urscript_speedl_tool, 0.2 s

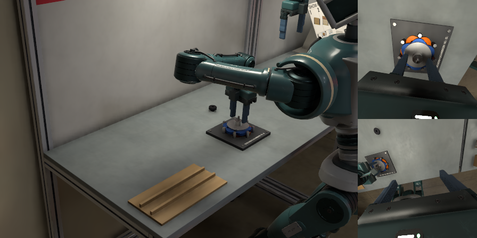R 432 486 1647, 1 100 0, 70 -1 72, 110. L 236 747 1455, 1 100 1, 63 1 -78, 48. Base. Camera 818, 1 46 89, 100 -3 0

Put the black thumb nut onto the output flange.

speedl(in_tool([0.000, 0.000, 0.000, 0.00, 0.00, 0.00]), a=5) # right
rq_move(0) # right
speedl(in_tool([0.023, -0.070, -0.123, 0.01, 0.00, -0.55]), a=5) # left
rq_move(126) # left
set_base([0.000, 0.000, 0.00])
